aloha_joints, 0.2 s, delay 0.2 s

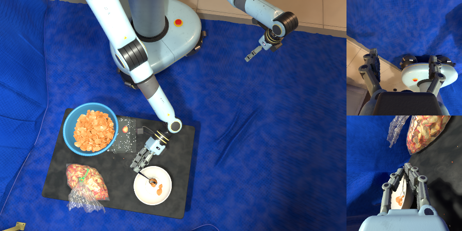R joints 47 0 25 -89 -72 -3, 578 -460 86, 23 -95 -20, -65 0 -76, 3. L joints 32 0 94 0 -116 0, 488 241 143, -15 0 -99, 0 -100 0, 104. Torso joints 116. Camera 752 -404 1147, -24 18 -96, 59 80 0
[0.557, -0.001, 1.633, -0.003, -2.017, 0.000, 1.00, 0.812, 0.000, 0.437, -1.552, -1.263, -0.061, 0.03, 0.116]

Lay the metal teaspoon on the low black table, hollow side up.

[0.556, -0.001, 1.633, -0.002, -2.017, 0.001, 1.00, 0.788, 0.000, 0.497, -1.541, -1.264, -0.097, 0.00, 0.116]
